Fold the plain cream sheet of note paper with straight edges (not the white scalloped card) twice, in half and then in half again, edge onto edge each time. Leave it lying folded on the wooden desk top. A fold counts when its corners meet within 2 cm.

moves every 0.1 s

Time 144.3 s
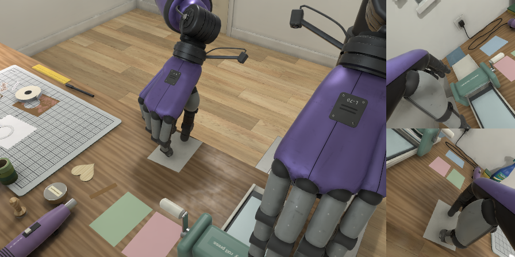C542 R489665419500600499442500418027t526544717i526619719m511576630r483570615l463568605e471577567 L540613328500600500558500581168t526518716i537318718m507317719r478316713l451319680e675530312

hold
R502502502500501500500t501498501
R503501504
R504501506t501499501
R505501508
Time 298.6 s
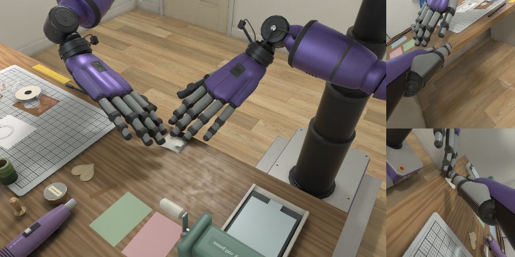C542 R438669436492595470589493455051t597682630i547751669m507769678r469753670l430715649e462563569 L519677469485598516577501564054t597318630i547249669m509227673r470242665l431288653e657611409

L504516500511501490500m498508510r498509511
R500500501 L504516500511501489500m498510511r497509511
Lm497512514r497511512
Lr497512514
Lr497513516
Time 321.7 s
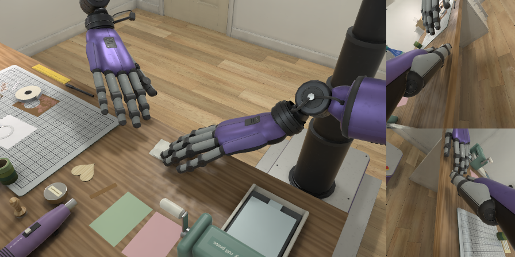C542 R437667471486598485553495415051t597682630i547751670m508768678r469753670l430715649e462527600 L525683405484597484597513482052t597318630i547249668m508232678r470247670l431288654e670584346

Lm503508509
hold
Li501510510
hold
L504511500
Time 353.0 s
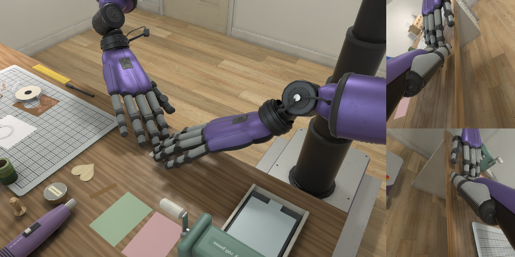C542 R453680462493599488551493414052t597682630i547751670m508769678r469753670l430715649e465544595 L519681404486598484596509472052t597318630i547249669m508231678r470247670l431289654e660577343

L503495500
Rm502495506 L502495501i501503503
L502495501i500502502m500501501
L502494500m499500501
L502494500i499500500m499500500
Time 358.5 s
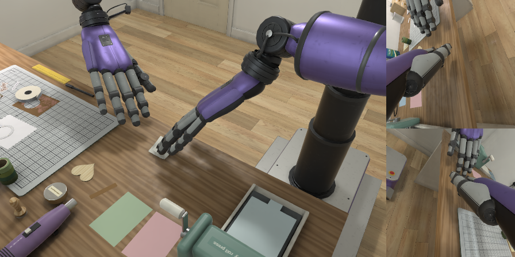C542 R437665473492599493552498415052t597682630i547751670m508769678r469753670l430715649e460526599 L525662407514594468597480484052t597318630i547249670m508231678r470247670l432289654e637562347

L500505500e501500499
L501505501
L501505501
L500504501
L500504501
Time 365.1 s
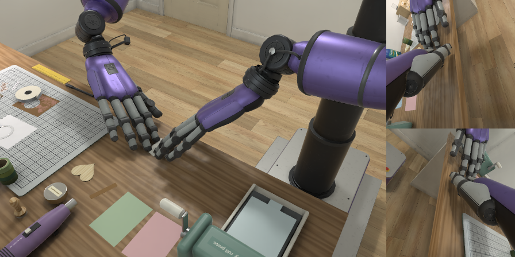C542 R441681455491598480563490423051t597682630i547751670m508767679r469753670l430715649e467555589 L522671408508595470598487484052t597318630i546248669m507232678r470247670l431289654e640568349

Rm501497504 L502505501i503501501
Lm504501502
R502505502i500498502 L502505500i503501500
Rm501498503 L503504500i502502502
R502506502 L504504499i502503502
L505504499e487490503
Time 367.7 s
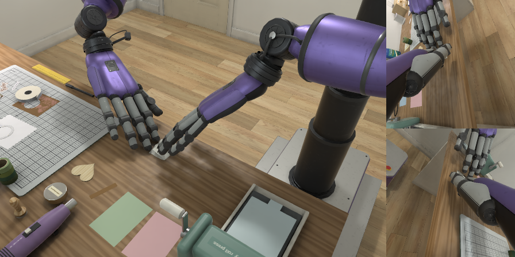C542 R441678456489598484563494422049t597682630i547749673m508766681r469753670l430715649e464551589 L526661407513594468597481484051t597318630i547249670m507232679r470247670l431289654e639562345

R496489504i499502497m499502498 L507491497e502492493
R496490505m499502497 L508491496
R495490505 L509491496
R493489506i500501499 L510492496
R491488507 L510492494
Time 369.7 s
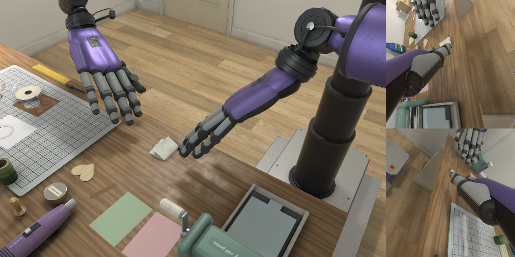C542 R428665467489598484562494421052t597682630i547751669m507768678r469753670l430715649e462536596 L541652395514594468597480484052t597318630i546249670m507232678r470247670l432289654e652555332

R510490492501507495500 L510488492
R511489491501507495500 L511489491
R512489490500508494500 L512489490
R513489490499509494500 L513488490
R514488489499510493500 L514487489e511487488
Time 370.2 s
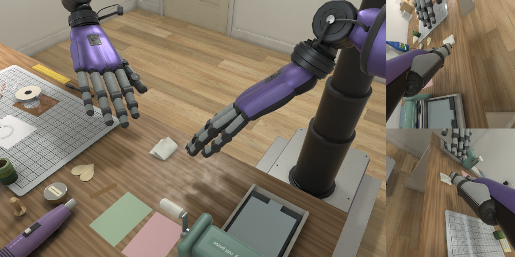C542 R434660462497599487548490413052t597682630i547751669m507768678r469753670l430715649e461533596 L546645390512594468597482484052t597318630i546249670m507232678r470247670l431289654e659552326

R515488488500510493500 L515487488
R514489487500511493500e498509491 L515486487
R515489486499511493500 L515486487
R515490486499511493500 L516486487
R516491486499511492500 L517487487
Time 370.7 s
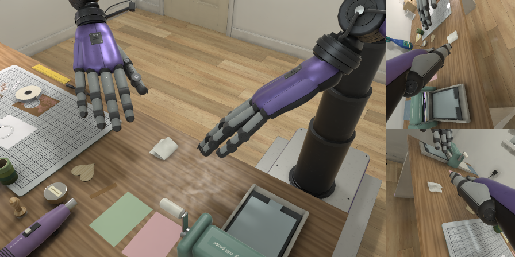C542 R443654454507599489526487404052t597682630i547751669m507768678r469753670l430715649e459530595 L554638382512594468597482483052t597318630i546249670m507232678r470247670l431289654e668546320

R516492486499512492500 L517486486
R516492486499512492500 L516486485
R517493486499512492500 L517486485
R516493485499512492500 L518486485e517484490
R516495485500512492500 L518486485
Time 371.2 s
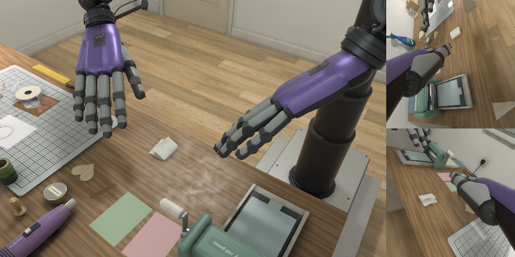C542 R452651445520597487500487401052t597682630i547751669m507768678r469753670l430715649e459530594 L563631374512594468597482483052t597318630i546249670m507232678r470247670l432289654e679540314

R515495484499512493500 L518486484
R516495485499511493500 L518487484
R516495486499511493500 L517488484
R515496486500511493500 L516488484
R514497485500511493500 L516488485
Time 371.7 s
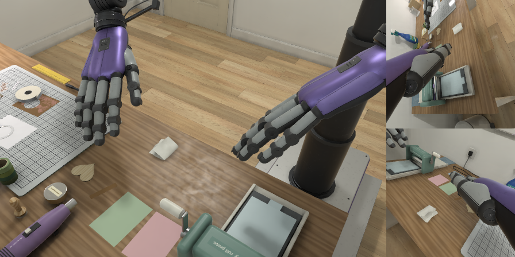C542 R460649436531593483476491403052t597682630i547751669m507768678r469753670l430715649e458531592 L572624365512594468597482483052t597318630i546249670m507232678r470247670l431289654e692534310

R513497486500511494500 L516489486e516486494
R513496487499510494500 L516491487
R513497488499510495500 L515491487
R512499489500509495500 L514491488
R512500490500508495500 L513492489
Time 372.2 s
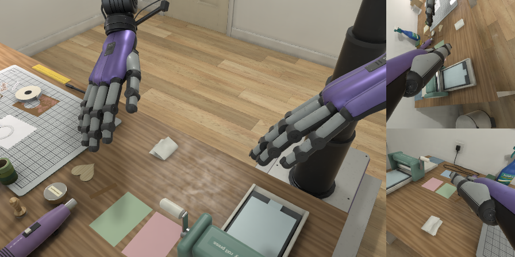C542 R467648428539589477456496410052t597682630i547751669m507768678r469753670l430715649e459538591 L580618358512594468597482483052t597318630i546249670m507232678r470247670l431289654e703528308

R511499490500508495500 L514493490
R511500492500507496500 L512493491
R510499493500506497500e504523489 L511494492
R506500497500503498500 L506496496
hold
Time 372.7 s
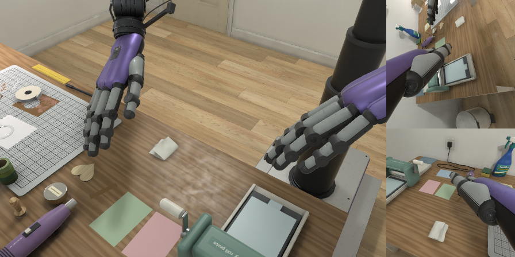C542 R471647423542586473445501417052t597682630i547751669m507768678r469753670l430715649e462545590 L585615353513594468597481483052t597318630i546249670m507232678r470247670l431289654e711525307

hold
hold
R501499501t501500500i500499501
Rt518487507i497492510m500487513r500498503
Rt539445535i490477524m499422542r501467525l501486513 L501500501
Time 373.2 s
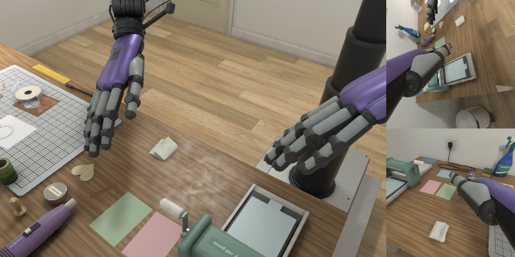C542 R471647423543586473446500416052t601679632i546749672m507766681r469753671l430715649e462545590 L585615353514594468597480484052t597318630i546249670m507232678r470247670l431289654e710525307

Rt525394566i484451539m500341516r507376534l510430534
Rt465356579i484450534m503335447r512329475l526370503
Rt395357553m505398412r511367415l529378449
Rt413411521i496479509l510430430
Rt447460499m501496479l509485456
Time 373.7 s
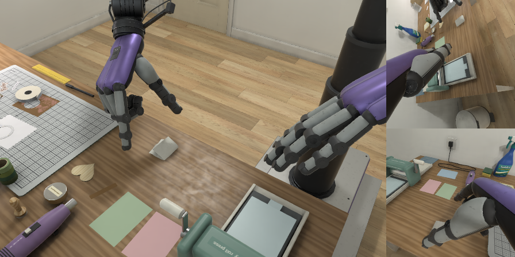C542 R471647423542587474446501416110t544497721i527690714m511577635r482570624l457568623e461545590 L585616353514594468597480484052t597318630i546249670m507232678r470247670l431289654e710525307

Rt483484496m500499495r500500491l506499488
Rt490499499i500494502m500500498l503501491
R502502501t495511500i500487503l502501493
R503505501499501499500t498514501i500482502
R505507501t500510500i500486501
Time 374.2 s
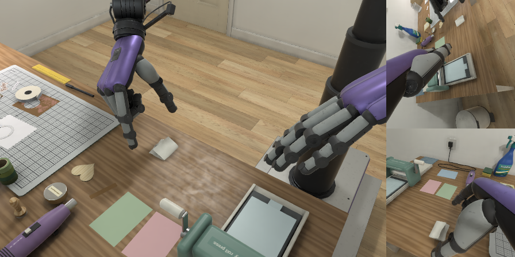C542 R472648423543586473446500416100t526496718i526669720m511576630r482570615l462568605e462546589 L585616353514594468597480484052t597318630i546249670m507232678r470247670l431289654e710525307

R505508500499501499500t500509499i500491499
R504508500499500499500t500510500i500490500
R504509500499500499500t500511500i500489500
R504508499498501499500t500512500i500488500
R505509500499501499500t500510500i500489500
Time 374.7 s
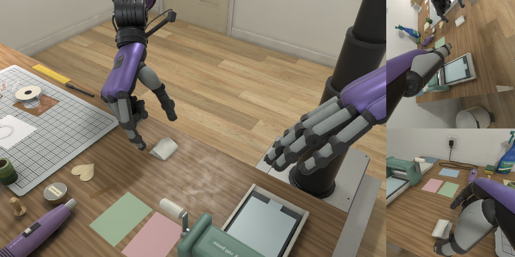C542 R474653422545584471445500416076t527512718i527651720m511576630r482570615l462568605e463550589 L585616353514594468597481484052t597318630i546249670m507232678r470247670l431289654e711525307

R505509500499501499500t500509500i500489500
R505507500499501499500t500509500i500495500
R504507500499501499500t500508500i500495500
R503505500t500502500i500496500
R503503501t500502500
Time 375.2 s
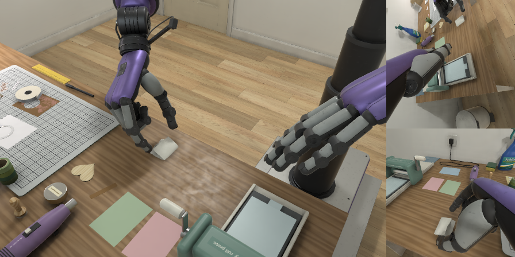C542 R476658421547583469445500417057t527524718i527639720m511576630r482570615l462568605e465553588 L585616353514594468597481484052t597318630i546249670m507232678r470247670l431289654e710525307

R501500501500500500500t500502500i500497500m500500499r500500499l501500499
Rt500502500i499500500m500500499r500500501l501500500
Rm500499500r500500501
Ri500501500m500500501r500500501
R503500500500501500500
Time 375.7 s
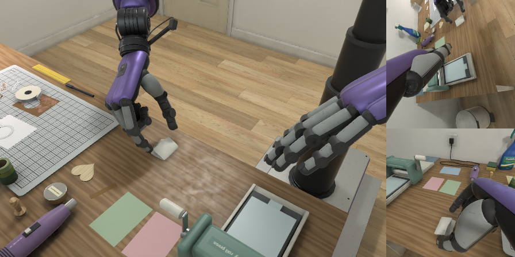C542 R476658421547583469445500417055t527526718i526638720m511576630r483570616l463568605e465553588 L585616353514594468597480484052t597318630i546249670m507232678r470247670l431289654e710525307

R504502498500502500500
R505504497
R505505497500502500500
R505506497
R506506498499502501500
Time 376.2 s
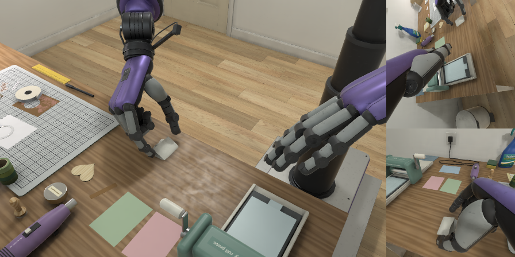C542 R478661419547582468442501418055t527526718i526638720m511576631r483570616l463568605e468559587 L585616353514594468597480484052t597318630i546249670m507232678r470247670l431289654e710525307

R505506498499501501500
R506507498
R505507499
R504506500
R503505500
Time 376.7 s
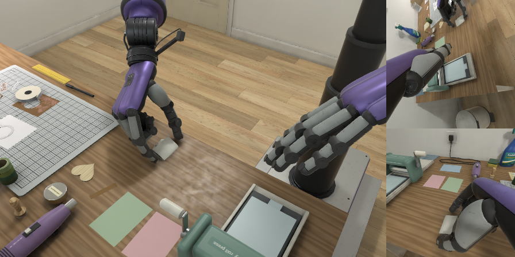C542 R480664417546582467442500418055t527526718i526638720m511576631r483570616l463568605e470563586 L585616353514594468597480484052t597318630i546249670m507232678r470247670l431289654e710525307

R503504501
R501502501
hold
Rt499500500
hold
Rt498500500
R500499502
R499498503t498500499
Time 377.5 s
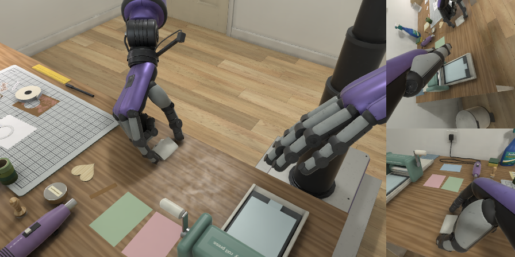C542 R480665417546582467442500418055t527526718i526638720m511576631r483570616l463568605e471564586 L585616353514594468597480484052t597318630i546249670m507232678r470247670l431289654e710525307

R498498504t498500499
R497498505
R497498504t501500501
R498499503t501500501
R499499502
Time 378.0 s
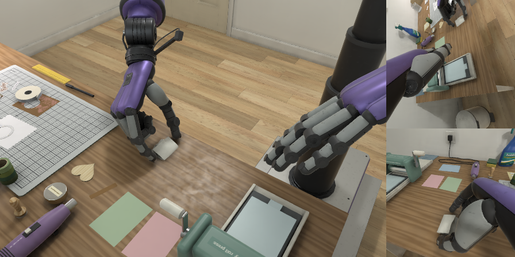C542 R479664419546582467442500419055t526526718i526638720m511576631r483570616l463568605e470562587 L585616353514594468597480484052t597318630i546249670m507232678r470247670l431289654e710525307

R500499502
hold
hold
Rt500504500i500496500
Ri500495500
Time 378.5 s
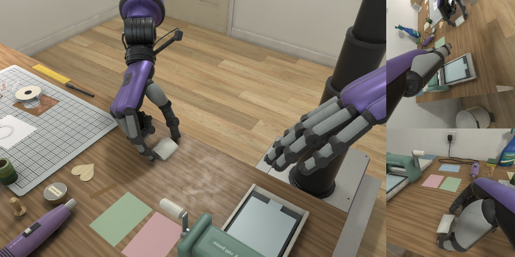C542 R478664419546582467442500419052t526528718i526636720m511576631r483570616l463568605e470562587 L585616353514594468597480484052t597318630i546249670m507232678r470247670l431289654e710525307

Rt500502500i500498500m500500498r500500498l500500498
Rt500503500i500497500m500500499r500501500l501500500
Rt500504500i500494500r500500501
Rt500505500m500500501r500500501l501500501
Rt500505500i500495500
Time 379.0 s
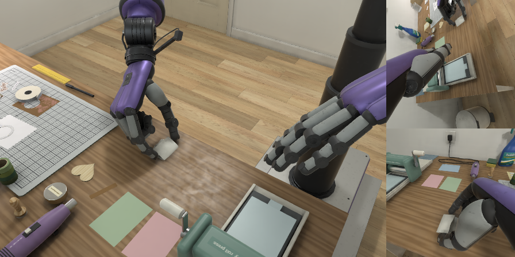C542 R478664419546582467442500419043t526533718i527629720m511576630r483570616l463568605e470562587 L585616353514594468597480484052t597318630i546249670m507232678r470247670l431289654e710525307

Rt500502499m500500499r500500499l500500499
Rt500502499i500497499m500500497r500500497l500500498
Rt500501500i500499500m500500501r499500500l501500500
Rm500500502r500500501l500500501
Ri499501500
Rt500501500
Rl501500500
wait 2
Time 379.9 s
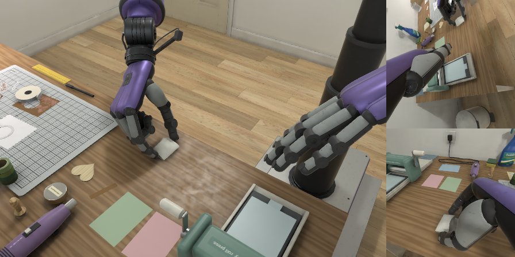C542 R478664419546582467442500419039t526536718i526628719m511576630r483570615l463568605e470562587 L585616353514594468597480484052t597318630i546249670m507232678r470247670l431289654e710525307

R501498502
R502497502
hold
R502497501
R501497500501500501500
